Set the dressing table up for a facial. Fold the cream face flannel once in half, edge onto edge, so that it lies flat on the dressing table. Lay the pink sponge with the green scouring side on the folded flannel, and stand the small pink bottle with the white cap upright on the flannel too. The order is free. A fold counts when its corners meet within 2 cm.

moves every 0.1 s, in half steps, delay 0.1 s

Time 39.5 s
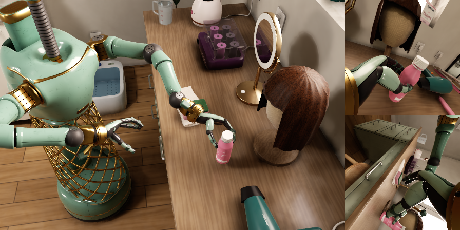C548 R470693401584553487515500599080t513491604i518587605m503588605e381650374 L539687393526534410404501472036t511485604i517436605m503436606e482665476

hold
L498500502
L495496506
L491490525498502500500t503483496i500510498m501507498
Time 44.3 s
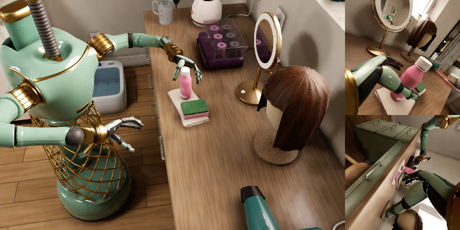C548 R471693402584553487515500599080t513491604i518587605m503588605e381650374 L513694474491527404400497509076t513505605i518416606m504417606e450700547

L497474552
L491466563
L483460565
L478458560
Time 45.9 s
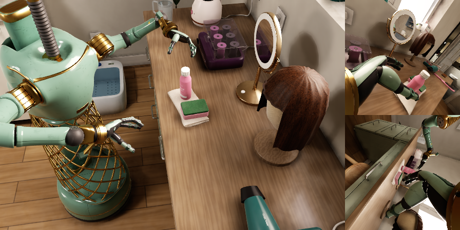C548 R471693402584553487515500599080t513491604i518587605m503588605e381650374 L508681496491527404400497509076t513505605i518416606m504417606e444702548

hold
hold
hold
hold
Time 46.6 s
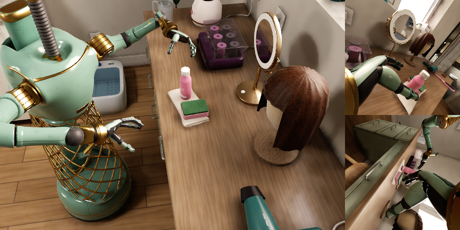C548 R471693402584553487515500599080t513491604i518587605m503588605e381650374 L508681496491527404400497509076t513505605i518416606m504417606e444702548

done
